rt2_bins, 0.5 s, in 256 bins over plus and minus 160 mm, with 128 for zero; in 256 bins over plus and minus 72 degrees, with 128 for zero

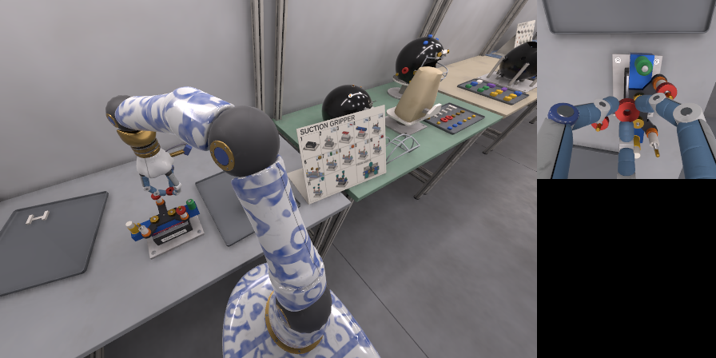R 504 175 187, 0 0 -100, -88 47 0, 23, tips 0 -18 145, 17 10 145, -17 10 146. Base. Head -30 47. Camera 9 111 656, 59 -34 -73, -50 -87 0

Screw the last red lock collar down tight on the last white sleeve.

0 104 172 129 128 127 174 241 128 128 128 128 128 128 128 128 128 128 128 128 128 128
